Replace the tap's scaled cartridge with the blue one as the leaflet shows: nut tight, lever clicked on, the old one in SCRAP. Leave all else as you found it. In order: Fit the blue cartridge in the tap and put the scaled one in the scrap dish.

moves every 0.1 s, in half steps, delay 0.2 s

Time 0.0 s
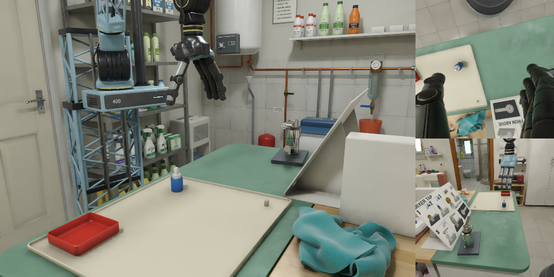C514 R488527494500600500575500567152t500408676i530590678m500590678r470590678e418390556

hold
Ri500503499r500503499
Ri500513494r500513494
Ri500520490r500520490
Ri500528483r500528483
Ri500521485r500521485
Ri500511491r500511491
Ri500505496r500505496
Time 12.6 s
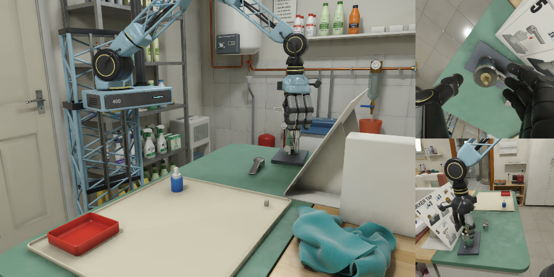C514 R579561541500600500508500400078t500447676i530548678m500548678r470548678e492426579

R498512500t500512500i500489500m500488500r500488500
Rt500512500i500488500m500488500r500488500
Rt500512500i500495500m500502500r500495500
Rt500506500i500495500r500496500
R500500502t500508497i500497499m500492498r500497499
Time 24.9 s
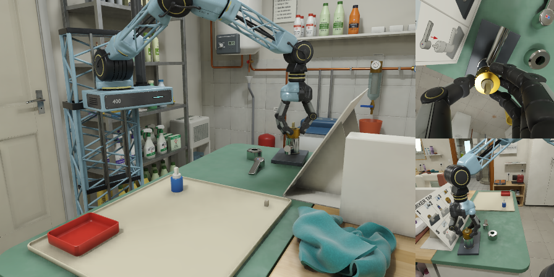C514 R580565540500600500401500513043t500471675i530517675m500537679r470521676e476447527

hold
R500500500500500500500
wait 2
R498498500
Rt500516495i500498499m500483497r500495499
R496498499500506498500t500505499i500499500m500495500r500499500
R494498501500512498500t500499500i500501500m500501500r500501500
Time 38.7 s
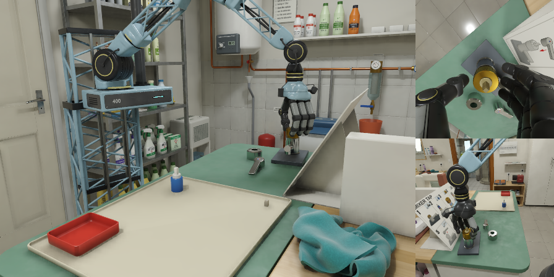C514 R579564541500600500513500401063t500456676i530541678m500542678r470542678e491427574

R500498500498598500500
R502500500500596500500
R502500498500596500500
R502500498500596500500
R500500500500596500500
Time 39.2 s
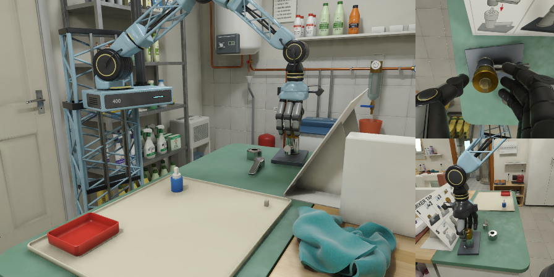C514 R579564540500600500429500429063t500456676i530541678m500542678r470542678e495428585

R500500498500596500500
R498500498500596500500
R500500498500596500500
R500500498500592500500
R498500498498560500500
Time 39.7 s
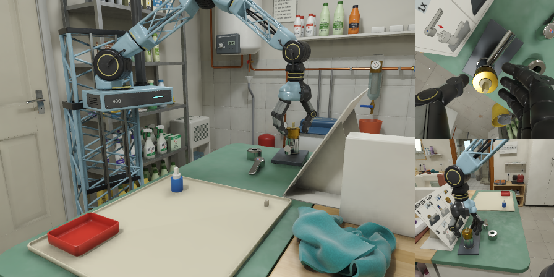C514 R579564540501600500401501512063t500456676i530541678m500542678r470542678e499431595

R498500500498522500500
R498498500500504500500
R500500498
Rt500502500i500498500m500499500r500499500
R500500500500496500500t500505500i500495500m500495500r500495500
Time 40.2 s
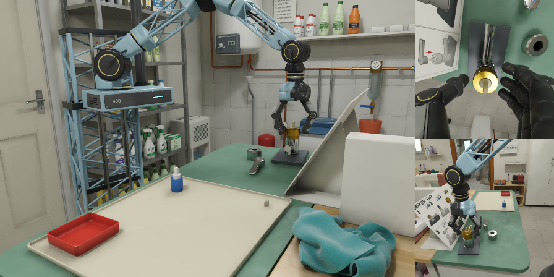C514 R579564540501600500408501539063t500456676i530541678m500542678r470542678e500433598

R498500502500494500500t500508500i500492500m500492500r500492500
R498500500500492500500t500511500i500489500m500489500r500489500
R500500500500492500500t500505500i500494500m500495500r500495500
R500498500500492500500t500506500i500495500m500501500r500495500
R500498500500494500500t500504498i500498499m500497499r500499499
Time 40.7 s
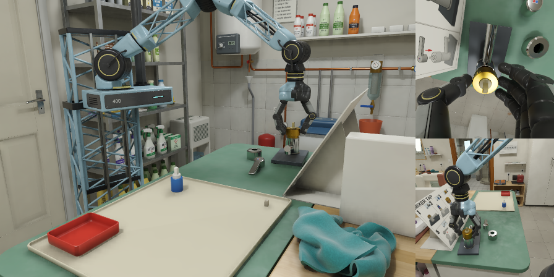C514 R579564540501600500406501534047t500465676i530531678m500535678r470532678e500433598

R500500500500494500500t500514496i500494498m500490498r500494498
R500500500500488500500t500523492i500489497m500484497r500489497
R498498500500458500500t500526491i500489497m500483496r500489497
R498498502500424500500i500491498m500481496r500491498
R495498503500406500500t500523492m500480495
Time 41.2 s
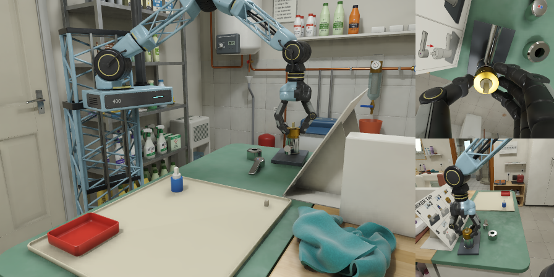C514 R580564540500600500402500518044t500469675i530521676m500536678r470522675e499432596

R493498503500402500500t500520494i500499500m500484497r500498500
R493498503500402500500t500516495i500502501m500486497r500501501
R494498501500400500500t500514496i500503501m500487498r500502501
R494500501500400500500t500512497i500504501m500488498r500502501
R492498501500402500500t500511498r500502501
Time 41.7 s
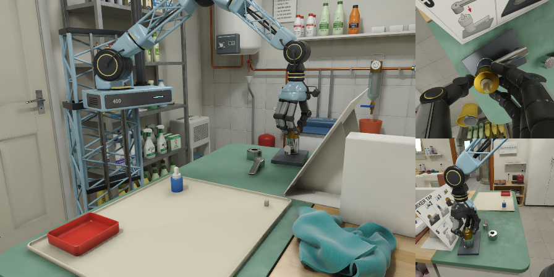C514 R580564541500600499425500434045t500469675i530519676m500537678r470521676e496429586

R492498499500402500500t500510498i500503501m500486498
R492500497502402500500t500509497m500487497r500502500
R492500497502402500500t500508498m500489498
R494500497500402500500i500501500m500490498r500502500
R494500497500402500500t500510498m500488498r500501500e480498450
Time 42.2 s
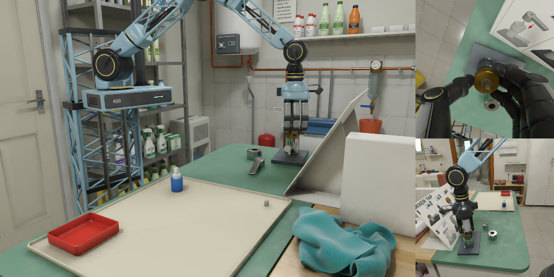C514 R579564541500600500506500400045t500468676i530523677m500536679r470524677e491427576

R495500495500402500500t500511497i500499500m500487497r500499500
R495500495500402500500i500499500
R495500495500400502500
R497500495500400502500
R497500493500402500500t500509498i500501500r500501500
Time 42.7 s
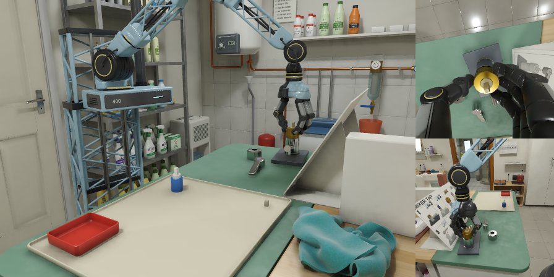C514 R578564541500600499583499444045t500468676i530523677m500537679r470524677e487427564

R497500493500402500500
R499500494500402500500
R499500494500402500500
R501500494500402502500
R501500496500404502500
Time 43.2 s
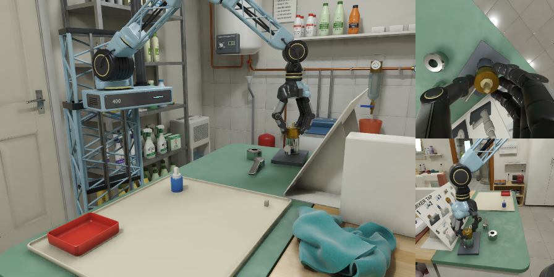C514 R578564540501600499595499531045t500469676i530523677m500537679r470525677e483429553

R503500496500404500500
R503498496500406500500
R502498498500408500500
R502500498500408500500
R502500500500406500500e489526460
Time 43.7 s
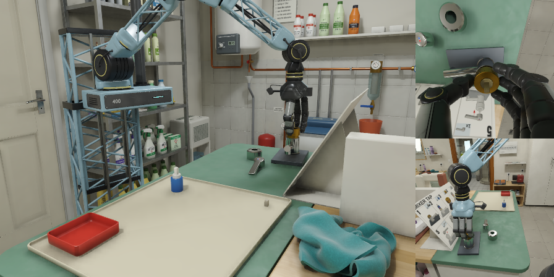C514 R579564540500600500536500593045t500469676i530523677m500537679r470525677e480433543

R502500500500406500500e489526460
R502500500500408500500e490524464
R500500502500408500500e491524468
R500500502500408500500e491524470
R500500502498410500500e491524470
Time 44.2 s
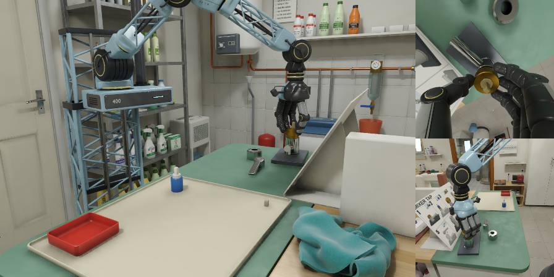C514 R579564540501600500452500588045t500468676i530523677m500537679r470525677e477440533

R499500504498410500500
R497500504500410500500e492532466
R499500504500414502500e486554449
R498500502500444500500e487548455
Re493522481
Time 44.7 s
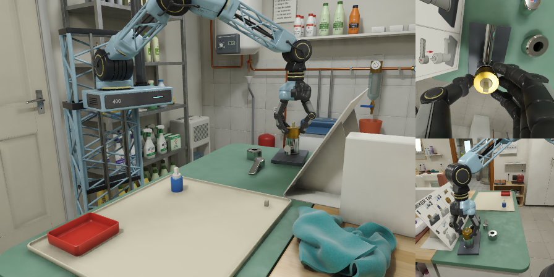C514 R579563540500600499403500523045t500468676i530523677m500536679r470525677e474449523

R498498502500498500500
hold
hold
R498486502
R498472500
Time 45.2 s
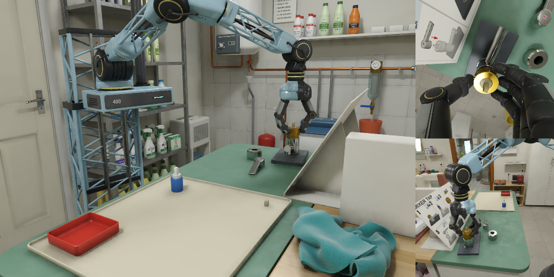C514 R579563540501600500401501514045t500468676i530523677m500536679r470525677e473452521

R498460500
R500454502t500506499i500502501m500490498r500502501
R500450502500502500500t500504499
R498448502500506500500t500506498
R487462508500516500500t500507498m500489498
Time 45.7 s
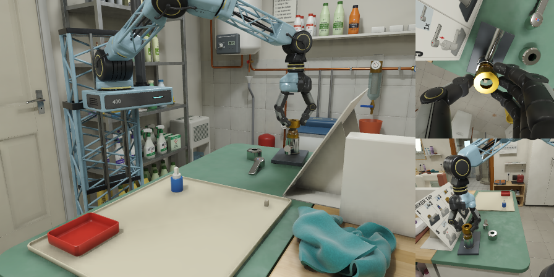C514 R579554541501600500401501514045t500468676i530525677m500536679r470526677e471446522

R474484520500526502500t500508498i500499500r500499500e485474504
R460512532500542502500t500510497i500498499m500488497r500498499
R451534538500558500500
R449544540500566500500m500487497
R453542541502570500500t500510498i500499500m500486497r500499500
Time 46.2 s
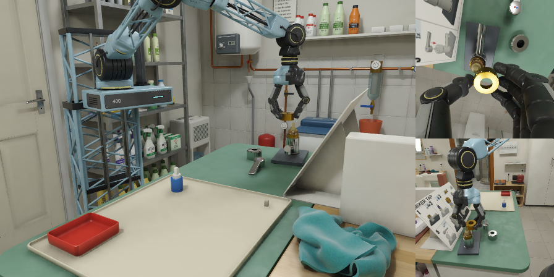C514 R571552546500600499411501545045t500468676i530524677m500537679r470525677e467438525

R455542539502572500500t500511498i500498500m500485497r500498500
R455544537500570502500
R459548536500570502500t500510498i500499500m500487498r500499500
R466556531500570500500t500507498i500501500m500488498r500501500e517490529
R474568522500566500500t500505499i500503501m500489498
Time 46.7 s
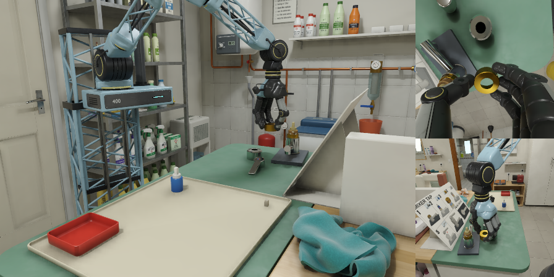C514 R560565557500600499457501590045t500469676i530522677m500537679r470523677e468430533

R482574511500558500500t500503499i500504501m500490498r500503501
R491566505500538500500t500502499r500503501
R496550501500518500500m500491498
R498532498t500504499m500489498
R500520498t500508498i500499499m500488497r500499499
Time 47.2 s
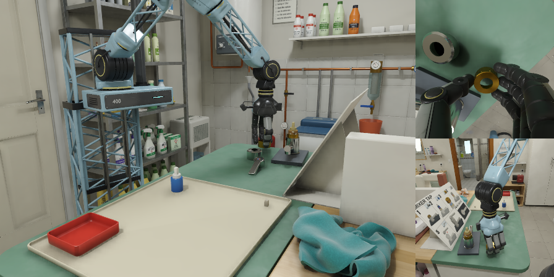C514 R556583560499600499499501600046t500467676i530525678m500536679r470526678e476433538

R500510500t500511497i500497499m500487497r500497499
hold
Rt500511497
hold
Rt500508498m500490498
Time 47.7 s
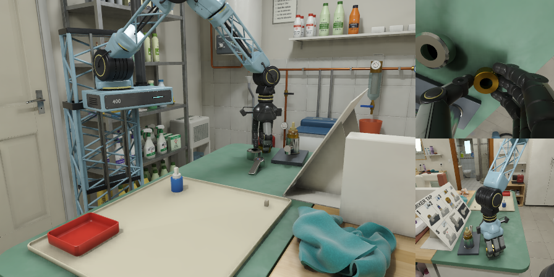C514 R556585560499600499499501600045t500468676i530523677m500536679r470524677e477435538

Rt500503499m500496499
R500498500t500499500i500501500m500500501r500501500
Rm500501500
Rt500499500i500502500r500502500
Rt500499500i500502500m500500499r500502500
R500498500t500497500i500503500m500502500r500503500
R500488500t500493500i500509501m500506500r500509501
R500476502t500491500i500514501m500508500r500513501
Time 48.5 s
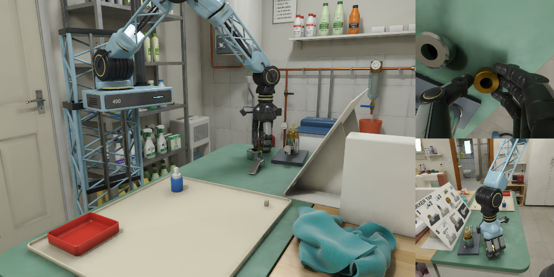C514 R556585560499600499499501600049t500466676i530525677m500538679r470526677e477435538

R498464502t500491500i500515501m500508499r500514501
R498460500m500504500
R500466498i500506500m500501499
R500480500m500499500r500503500
R500490502m500498500
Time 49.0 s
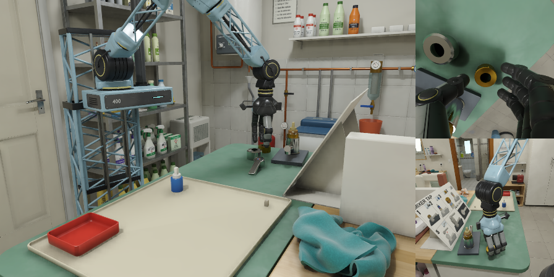C514 R556577560499600499499501600068t500456676i530541678m500547678r470541678e473430539

Rm500497500r500501500
hold
hold
Rt500498501i500504501m500501501r500504501
Rt500487504i500517502m500511503r500523503
Rt500470504i500549497m500528503r500547498
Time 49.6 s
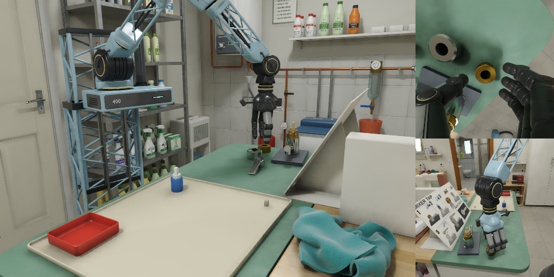C514 R556576560499600499499501600066t500455676i530543678m500544678r470543678e473429539

Rt500461500i500559490m500539500r500565485
Rt500466497i500551485m500532497r500556478
Rt500480496i500537481m500520496r500529485
Rt500489497r500514490
Rt500493498i500511491r500507494
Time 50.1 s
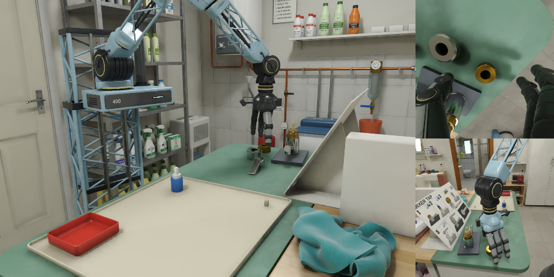C514 R556576560499600499499501600147t500415678i530609669m500585680r470615665e473429539

Rt500496499
R505496497500502500500t500502499m500497500
R512486490502504500500t500507500m500493500
R521470481502506500500t500509500m500490500
R531454471502510498500t500510500m500490500
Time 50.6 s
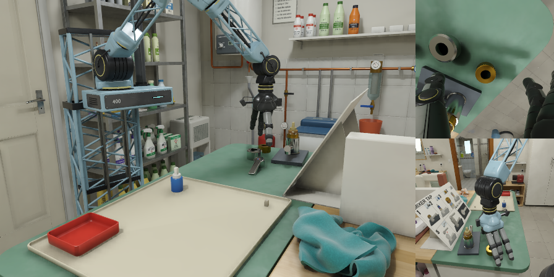C514 R556575560499600499500501600152t500410677i530624657m500588678r470624657e472429539

R541440464502516498500t500510499m500490499e488498488
R548434457502520500500t500508499m500490499
R552434454504522501500t500507499m500490500
R556434455504522499500t500506499m500490500
R552442456502520498500t500507500m500489501
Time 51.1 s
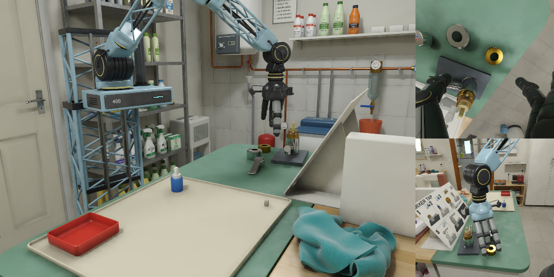C514 R566561551499600501513499599124t500424676i530624657m500571678r470624657e470429536

R545456463500516498500t500508500m500489500
R535478473500510500500t500508500m500489500
R521502485500506500500t500509500m500489500
R510514491t500509500m500495500
R503510496t500509500m500496500
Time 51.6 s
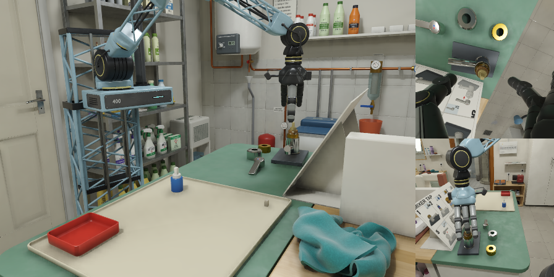C514 R578549541500600504528496596098t500434676i530624657m500555678r470624657e473432536

Rt500509500
Rt500509500m500498500
Rt500503500i500499501m500490499r500499501
Rt500499500i500501500m500499500r500501500
R500508500t500502500m500498500
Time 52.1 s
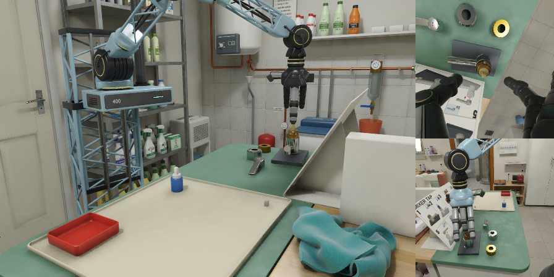C514 R579551541501600503528496596080t500446676i530624657m500549678r470624657e474433536

R500528500t500506500m500497500
R500546498t500509500m500492500
R500550498t500511500m500490500
R500542498t500512500m500489500
R500532500t500512500m500489500
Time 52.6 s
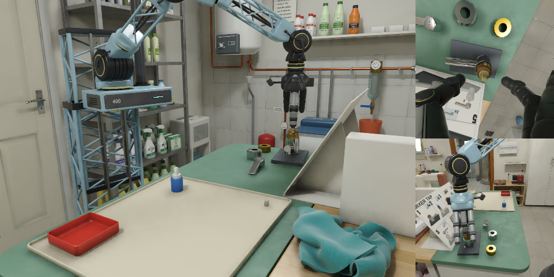C514 R579558540501600504528496596066t500452676i530623658m500541678r470623658e476437535

R500522502t500512500m500488500
R500510502t500512500m500488500
Rt500512500m500494500
Rt500507499m500497499
Rt500507497i500499501m500486495r500499501
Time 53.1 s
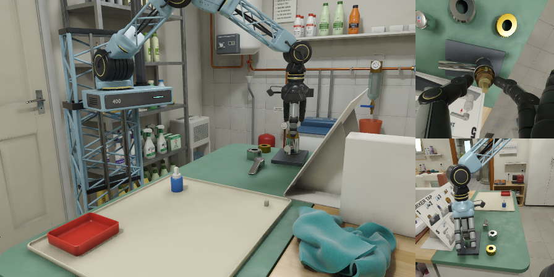C514 R579565541501600503528496596034t500468676i530623658m500525678r470623659e477439535

R500500500t500515493i500496504m500470487r500496503
Rt500523490i500492506m500460480r500492506
Ri500491507m500462482r500492506
Rt500524490i500492506m500461481r500492506
Rt500524491i500492505r500492505
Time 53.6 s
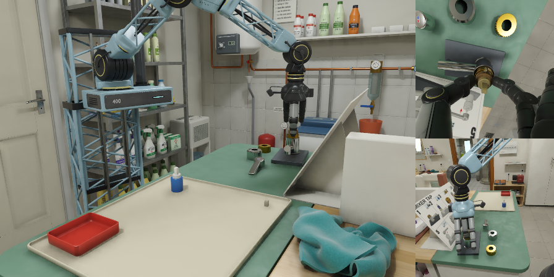C514 R579565541501600503528496596028t500472675i530617664m500523677r470617663e478439535

Ri500492505r500492505
Ri500492505r500492505
Ri500492505r500492505
R498492498i500493504r500492505
R498478498
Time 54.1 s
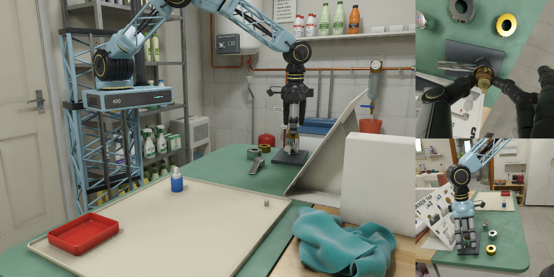C514 R579565541501600504528496596028t500472675i530605672m500523677r470605671e477439535

R498464498
R498454498i500498501r500499500
R489450490e476476496
R476448476
R455454456i500498501r500498501
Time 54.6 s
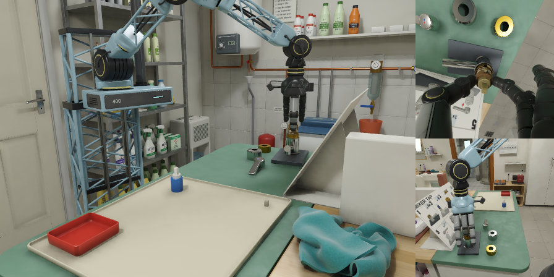C514 R579557540501600503528496596027t500472675i530599675m500523677r470598675e474434535

R430466433
R412476418
R405484411
R404492409
R404498407e419482462
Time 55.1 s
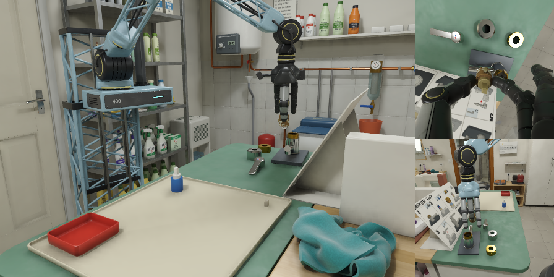C514 R562547524501600503528497596027t500472675i530597676m500523677r470596676e456424529

R402498406
R402496408
R403494413
R405496411
R406496409
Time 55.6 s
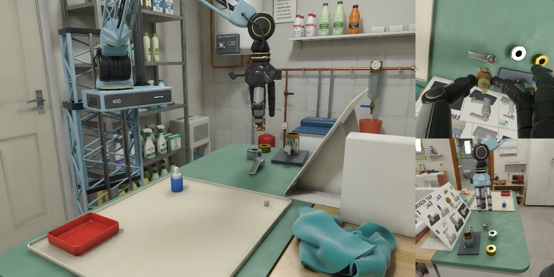C514 R536546500501600503528496596027t500472675i530597676m500523677r470596676e435419521

R404496409e427498477
R404494411500502500500
R402496408
R404498407
R404498407
